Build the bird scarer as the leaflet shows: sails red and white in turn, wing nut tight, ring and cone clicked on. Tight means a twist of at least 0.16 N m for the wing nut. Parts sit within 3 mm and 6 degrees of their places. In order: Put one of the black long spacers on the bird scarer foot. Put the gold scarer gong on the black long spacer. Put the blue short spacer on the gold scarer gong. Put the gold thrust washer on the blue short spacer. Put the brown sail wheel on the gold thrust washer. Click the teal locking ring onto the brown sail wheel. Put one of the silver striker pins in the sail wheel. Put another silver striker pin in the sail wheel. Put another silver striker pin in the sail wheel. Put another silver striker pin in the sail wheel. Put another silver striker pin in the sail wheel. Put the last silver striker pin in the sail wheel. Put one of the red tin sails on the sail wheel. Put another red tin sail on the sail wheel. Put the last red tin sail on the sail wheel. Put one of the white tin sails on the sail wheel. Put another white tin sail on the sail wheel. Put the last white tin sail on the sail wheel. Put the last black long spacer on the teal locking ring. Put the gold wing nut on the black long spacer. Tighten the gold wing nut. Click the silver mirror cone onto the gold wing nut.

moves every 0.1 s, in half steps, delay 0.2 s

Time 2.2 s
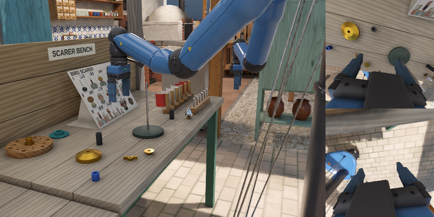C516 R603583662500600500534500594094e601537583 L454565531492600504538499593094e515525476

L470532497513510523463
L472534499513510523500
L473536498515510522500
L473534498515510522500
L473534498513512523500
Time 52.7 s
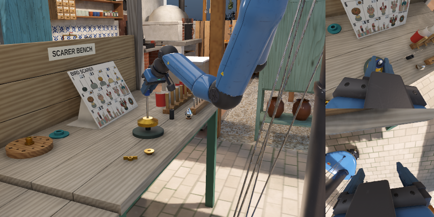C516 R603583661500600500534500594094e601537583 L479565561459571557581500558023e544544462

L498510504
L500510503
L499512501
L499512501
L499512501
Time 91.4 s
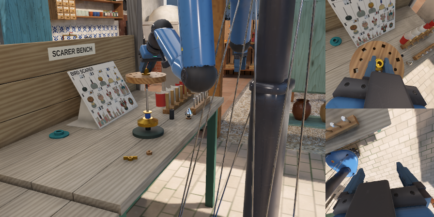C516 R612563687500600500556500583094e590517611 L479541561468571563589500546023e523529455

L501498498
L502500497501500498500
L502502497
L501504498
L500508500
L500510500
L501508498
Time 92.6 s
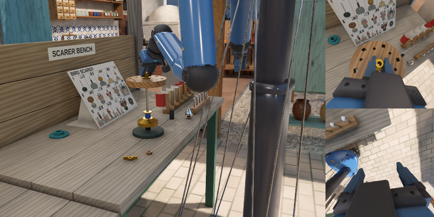C516 R612563687500600500556500583094e590517611 L479546561468571563589499546023e524529453

L501508498
L499508497
L501506498
L501502498
L501500498
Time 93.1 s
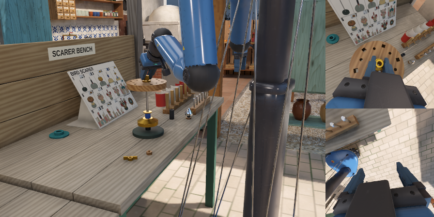C516 R612563687500600500556500583094e590517611 L479549561468571563589499546023e524529452

hold
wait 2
L503500499
L503502499
L500506500
L498508499
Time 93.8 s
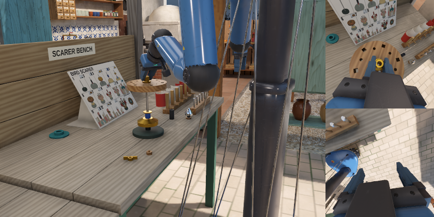C516 R612563687500600500556500583094e590517611 L479550561468571563589499546023e524529451

L498506499
L500506500
L500508500
L501508498
L501508498
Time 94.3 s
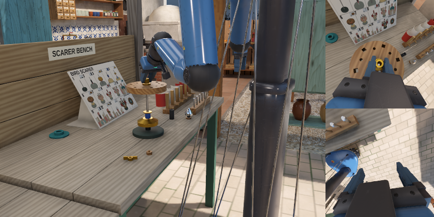C516 R612563687500600500556500583094e590517611 L479552561468571563589499546023e525528451

L499508497
L499508497
L501508498
L500508500
L500508500
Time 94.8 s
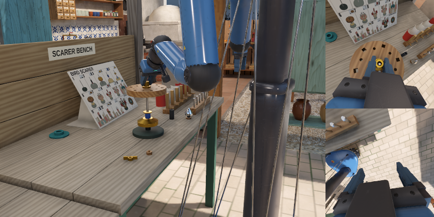C516 R612563687500600500556500583094e590517611 L479555561468571563589499546023e525528450

L500506500
L500498500
hold
L500494500
hold
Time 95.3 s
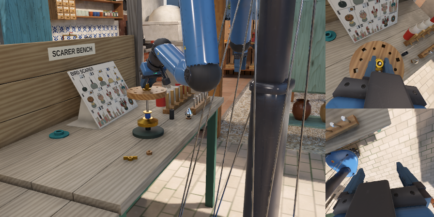C516 R612563687500600500556500583094e590517611 L479557561469571563589499545023e525528450

hold
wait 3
L501500498
L503502499
L503504499
L501506498
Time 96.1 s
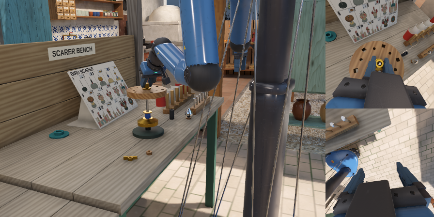C516 R612563687500600500556500583094e590517611 L479557561468571563589499546023e525528450

L501508498
L501510498
L501508498
L501508498
L503510499
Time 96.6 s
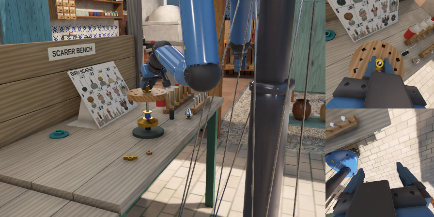C516 R612563687500600500556500583094e590517611 L479560561468571563589499545023e525528449

L503510499
L500508500
L500508500
L500508500
L501508498
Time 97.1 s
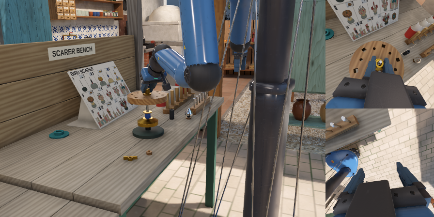C516 R612563687500600500556500583094e590517611 L479563561468571563589499545023e525528449

L501508498
L501508498
L501508498
L501508498
L501508498
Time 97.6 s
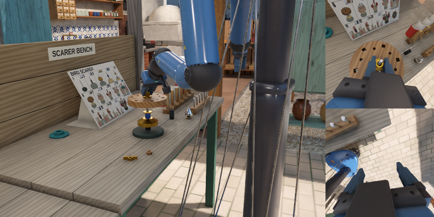C516 R612563687500600500556500583094e590517611 L479566561468571563589499546023e525528449

L501508498
L501508498
L501508498
L500508500
L502508501
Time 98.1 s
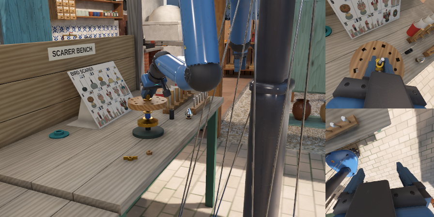C516 R612563687500600500556500583094e590517611 L479570561468571563589499546023e525528449

L502508501
L503510499
L503510499
L503508499
L503508499
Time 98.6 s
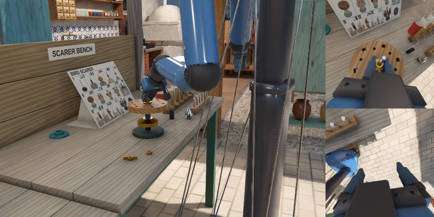C516 R612563687500600500556500583094e590517611 L479573561468571563589499546023e525528449

L503508499
L502506501
L500502500
L501502498
L501502498
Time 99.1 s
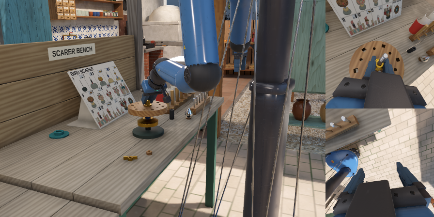C516 R612563687500600500556500583094e590517611 L479575561468571563589499546023e525528449

L501502498
hold
L501502498
hold
hold
L500498500500500500500
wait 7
L500500500500500500519
hold
hold
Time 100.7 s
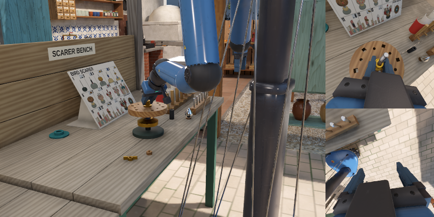C516 R612563687500600500556500583094e590517611 L479576561468571563589499546023e525528449

hold
hold
hold
L501500498500500500506
L505498489
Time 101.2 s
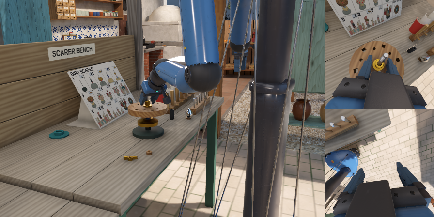C516 R612563687500600500556500583094e590517611 L479576561468571563589499546042e525528449

L510496478
L517496463
L524492449
L521486435
L513480425500500500503
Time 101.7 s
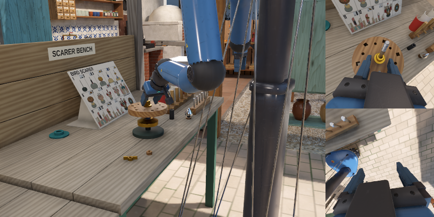C516 R612563687500600500556500583094e590517611 L483575553468571563589499546048e527525441

L486476429497492498500
L455474445493482496504
L433474459492478495500
L421472468492478495500
L416472472492478495500
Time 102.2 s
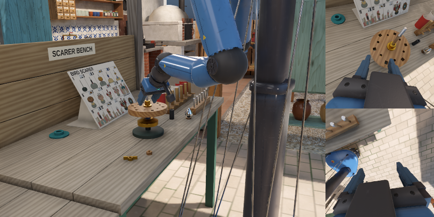C516 R612563686500600500556500583094e590517611 L477568536464574557584499555052e541520436

L413472472492480495500
L411472476492480495505
L410476480492478495503
L410478492492480495500
L410478503490482493500
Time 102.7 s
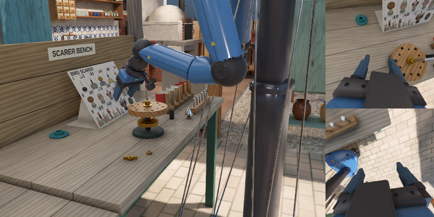C516 R612563687500600500556500583094e590517611 L453561528459580543571499570057e540527456

L411480512488484490500
L415486517485488483500
L419488522484492480500
L423490527486494481500
L426490533488496482500
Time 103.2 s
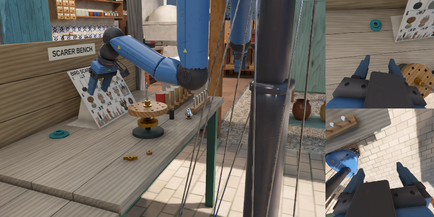C516 R612563687500600500556500583094e590517611 L429556531465589528562499579055e513532476

L426490540488496482503
L427490543486494484500
L425490542486494484504
L426492545488496482500
L428494544488496482500
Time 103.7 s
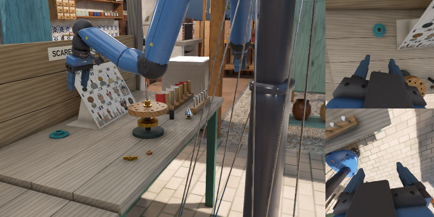C516 R612563687500600500556500583094e590517611 L408554542480597516557499582059e484523493

L431492541488494485500
L430490538488494485500
L437490535490496486500
L447490527492496490503
L461494520494498494500
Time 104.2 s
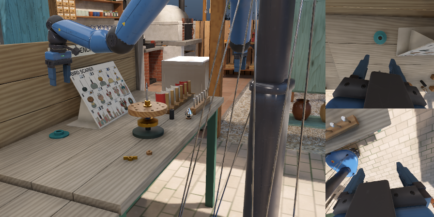C516 R612563687500600500556500583094e590517611 L388552553496600504553499585059e458501509

L477496514496498495500
L488498507
hold
L500500500
hold
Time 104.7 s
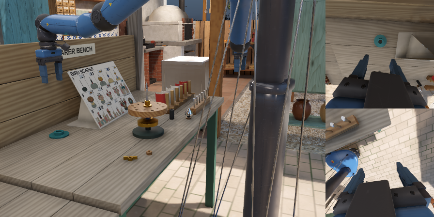C516 R612563687500600500556500583094e590517611 L382551556500600500552500586062e450488514

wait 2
R500500500
R500506500e500506500 L500506500e499504502
R500516500e500518500 L500516500e499514502
R501526498e500528500 L500526500e500528500
R500536500e500536500 L500536500e500536500
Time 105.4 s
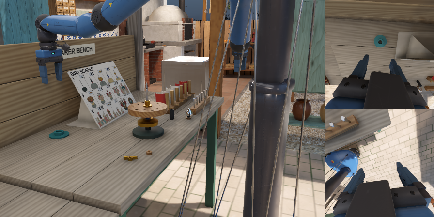C516 R612564687500600500556500583094e590519611 L382552556500600500552500586062e450489514

R500544500e500540500 L500544500e500538500
R500550500e498542499 L500550500e499538502
R500544500e500540500 L500544500e500538500
R500538500e500540500 L501538498e500538500
R500536500e500538500 L501536498e500538500
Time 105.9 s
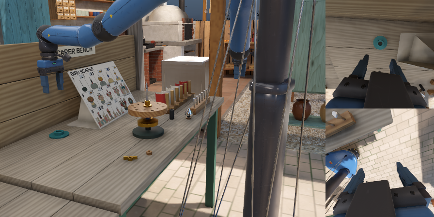C516 R612576687500600500556500583094e590529611 L382564556500600500552500586062e450500515

R501536498e500538500 L501536498e500538500
R501534498e500538500 L500534500e500536500
R500538500e500538500 L500538500e499536502
R500538500e500538500 L500538500e499536502
R500534500e500538500 L500534500e500538500
